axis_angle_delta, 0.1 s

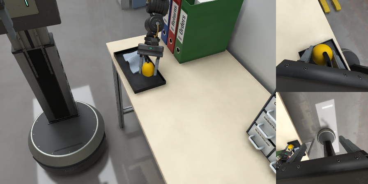R 505 14 481, 0 0 -100, 0 -100 0, 110. L 331 488 75, 52 -32 -79, -53 -85 -1, 57. Camera 1011 196 769, -62 22 -75, 34 94 0

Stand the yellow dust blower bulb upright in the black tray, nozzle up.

right position: 0.0 0.0 0.0
left position: -2.2 -0.1 0.0; rotation: -0.05 0.07 -1.00 2.0; gripper: 4.5
